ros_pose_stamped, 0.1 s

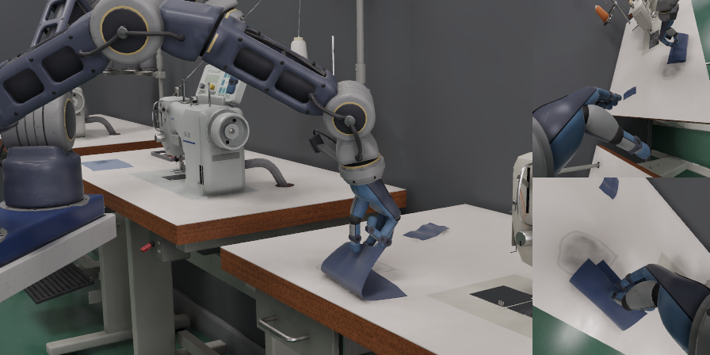R 809 -1 818, -36 -13 -92, 74 57 -37, 0, tips 18 38 103, 18 50 106, 3 49 105, -9 31 49. L 574 280 1035, 0 0 -100, -100 0 0, 81, tips 13 10 103, 18 -89 104, 3 -89 105, -11 -90 102. Camera 1007 -1174 1149, -27 94 -18, 96 27 -3
right_pose: {position: {x: 0.8085, y: -0.0009, z: 0.8176}, orientation: {x: -0.442, y: -0.876, z: 0.142, w: 0.131}}
right_gripper: {position: 0.0000}
right_thumb: {thumb_x: 0.0178, thumb_y: 0.0384, thumb_z: 0.1027}
right_index: {index_x: 0.0176, index_y: 0.0499, index_z: 0.1064}
right_middle: {middle_x: 0.0034, middle_y: 0.0490, middle_z: 0.1054}
right_ring: {ring_x: -0.0086, ring_y: 0.0313, ring_z: 0.0494}
left_pose: {position: {x: 0.5735, y: 0.2803, z: 1.0352}, orientation: {x: 0.707, y: -0.707, z: -0.001, w: 0.001}}
left_gripper: {position: 0.0806}
left_thumb: {thumb_x: 0.0126, thumb_y: 0.0103, thumb_z: 0.1033}
left_index: {index_x: 0.0177, index_y: -0.0890, index_z: 0.1043}
left_middle: {middle_x: 0.0034, middle_y: -0.0895, middle_z: 0.1053}
left_ring: {ring_x: -0.0106, ring_y: -0.0901, ring_z: 0.1021}

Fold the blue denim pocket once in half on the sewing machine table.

right_pose: {position: {x: 0.8206, y: 0.0006, z: 0.8100}, orientation: {x: -0.470, y: -0.855, z: 0.145, w: 0.166}}
right_thumb: {thumb_x: 0.0181, thumb_y: 0.0426, thumb_z: 0.1011}
right_index: {index_x: 0.0176, index_y: 0.0456, index_z: 0.1055}
right_middle: {middle_x: 0.0036, middle_y: 0.0496, middle_z: 0.1053}
right_ring: {ring_x: -0.0082, ring_y: 0.0309, ring_z: 0.0497}
left_pose: {position: {x: 0.5734, y: 0.2805, z: 1.0351}, orientation: {x: 0.707, y: -0.707, z: -0.001, w: 0.000}}
